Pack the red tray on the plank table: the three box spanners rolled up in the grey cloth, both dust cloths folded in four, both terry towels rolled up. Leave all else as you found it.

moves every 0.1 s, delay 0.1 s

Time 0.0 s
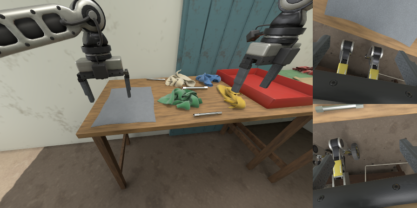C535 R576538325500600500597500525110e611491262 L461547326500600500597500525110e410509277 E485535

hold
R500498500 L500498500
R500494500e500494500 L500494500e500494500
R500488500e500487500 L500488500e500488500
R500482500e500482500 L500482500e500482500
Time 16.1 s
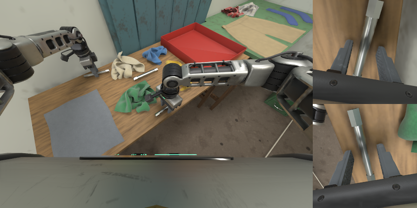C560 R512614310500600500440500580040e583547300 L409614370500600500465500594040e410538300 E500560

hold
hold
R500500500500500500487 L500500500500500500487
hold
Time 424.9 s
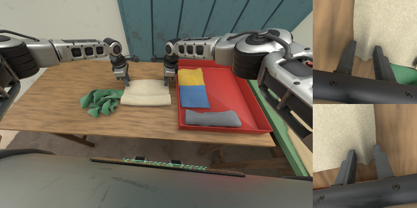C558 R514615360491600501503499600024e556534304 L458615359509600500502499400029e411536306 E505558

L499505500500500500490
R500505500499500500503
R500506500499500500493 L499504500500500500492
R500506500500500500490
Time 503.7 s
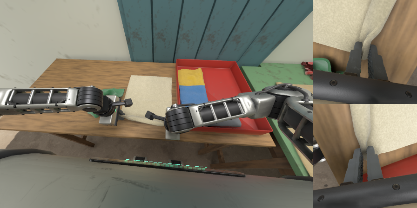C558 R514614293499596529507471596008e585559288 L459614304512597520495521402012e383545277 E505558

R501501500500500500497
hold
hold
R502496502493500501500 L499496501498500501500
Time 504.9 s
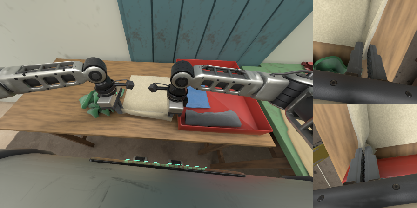C558 R515605302495599487506514599003e588551291 L458606308509599485493486401010e388542285 E505558

R500499504
L500500500500500500500
hold
hold
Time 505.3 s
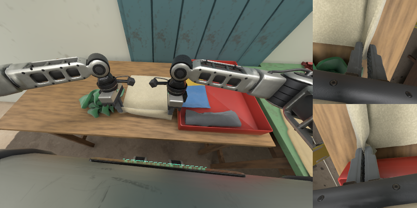C558 R515604304494598481506519598003e587551292 L458606309509598480493480402010e390543288 E505558

R499506497502500500506 L500504498503500500497
R499511494505500500521 L501507496506500499514
R499509495504500500500 L501505496505500499500
hold
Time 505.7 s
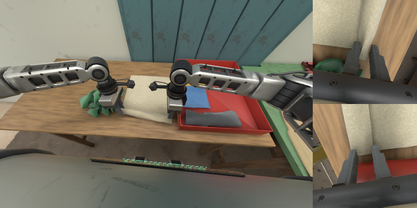C558 R515607302494599485506516599024e587552291 L459608308509598484493485401017e389543286 E505558

hold
R500498500500500500504 L500499501500500500504
R500490502502500500500 L500491502502500500500
R500482507504500500506 L500482506504500500506
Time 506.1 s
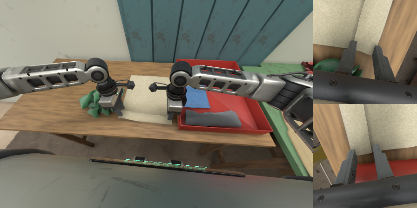C558 R514607302494599486506514599028e587552291 L459608307509599486492486401028e388543286 E505558

R501481519504500501500 L501480518504499500500
R502485531503500501506 L502484531503499500506
R502491538502500502500 L503490539502500499500e512495515
R501494540503500502506 L503494541502500500506e513495516
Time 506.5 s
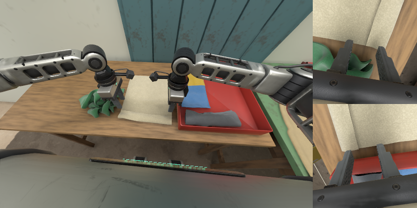C558 R515600312493599492506509599040e587548292 L459600317510599491493492401040e389541288 E505558

R502496540503500502500 L503496541503500500500
R502497541503500502506 L503497541503500500506
R502499541503501502500 L502499541503500500500
R502500541503501502506e489493507 L502499541503500500506
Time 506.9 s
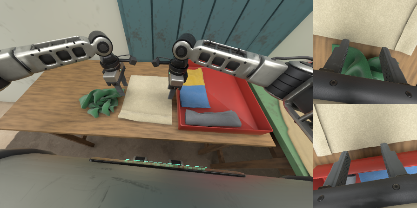C558 R516598329490599495506506600052e584546295 L461598334510599494493495400052e396539294 E505558

R502501540504500502500 L503500542504500500500
R502501540504500502500 L503501542
R502505539 L503505540502500500500
R502507536 L503507536502500500500
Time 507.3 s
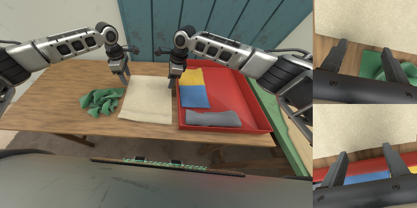C558 R517598346487599499506501600058e579543298 L462598352510599498493498400058e404540301 E505558

R501505522 L501505523
R500502508501500500505 L500502508501500500505
hold
R500500500501500500497 L500500500501500500497
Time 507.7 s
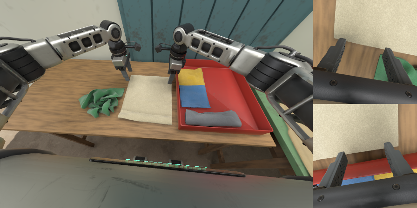C558 R517600354487599500506501600063e572543300 L462600360510599499493500400063e411541305 E505558

R500500500
hold
hold
R501506509 L501506508
R503512517 L502512516500499500500
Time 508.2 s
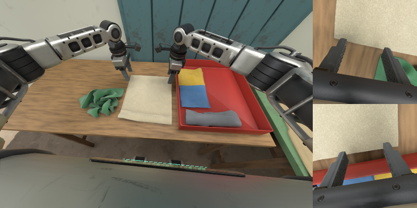C558 R517600354487599501506500600060e572543300 L462600360510599500493501400060e411541305 E505558

R503518518500500501500 L503519516e518503508
R503521513 L502522511
R503524508 L501523507500500500500
R502523505 L501524503
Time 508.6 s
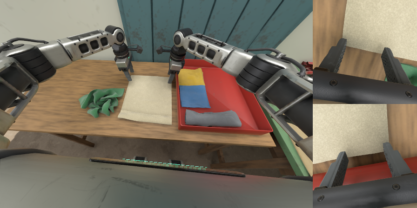C558 R518607360486599500506501600060e566545300 L463607366510599500494500400060e417542307 E505558

R501515503 L501515502
hold
R500500500
hold
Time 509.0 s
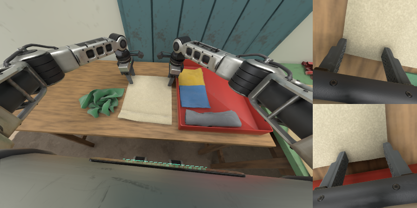C558 R519614362486599500506500600060e563548300 L464614367510599499494500400060e420545307 E505558

L500500500
R499502500 L500502500
R499503500 L500503500
R500504500 L500504500
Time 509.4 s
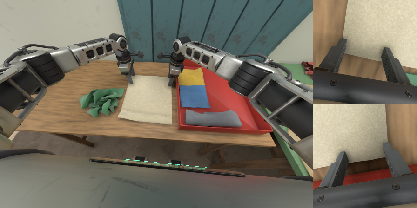C558 R519614362486599501506500600060e563548300 L464614367510599499494500400060e420546307 E505558

R501504500 L500504500
R500505500 L500505500
R500506500
R500505500 L500505500
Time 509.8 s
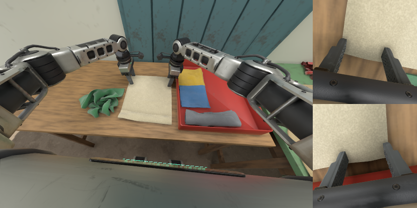C558 R519615362486599501506500600060e562548300 L464615367510599500494500400060e421546308 E505558

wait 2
R500505500500500500496 L500505500500500500496
R500504500
R501504500500500500496
L499504500499500499496
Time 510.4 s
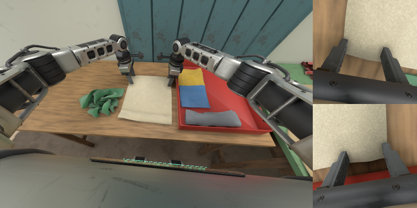C558 R519615362486599501506500600056e562548300 L464615367510599500494500400056e421546308 E505558

R501505500500501500496
L499505500500500500496
R501505500500500500497
L500505499500500500497
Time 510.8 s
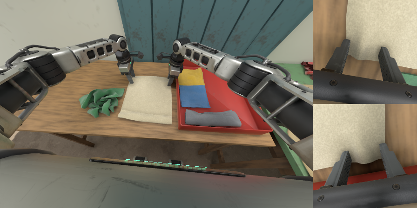C558 R519615362486599501507500600049e563549300 L464614367511599499494500400049e421546308 E505558

hold
hold
R501505500500500500496 L500505500500500501496
hold
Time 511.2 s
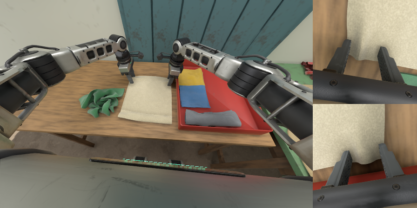C558 R519615362486599501507500600046e563549300 L464615367511599499494500400046e420546308 E505558

R501505500499500500496 L499505500499500500496
hold
R501505500500500499496 L499505500500500500496
hold
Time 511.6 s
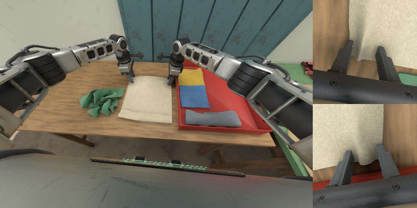C558 R519615362485599501506500600039e562549300 L464615367511599499494500400039e421546308 E505558

hold
hold
R501506500500500500496 L499505500500499500496
hold
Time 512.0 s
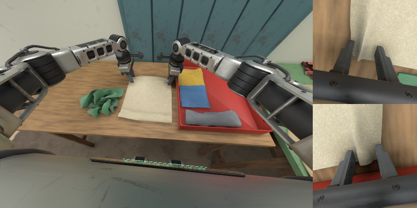C558 R519615362486599501506500600035e562549300 L464615367511599499494500400035e420546308 E505558

R501505500499501500496 L500505500499500500496
hold
R501505500500500500496 L500505500500500500496
hold
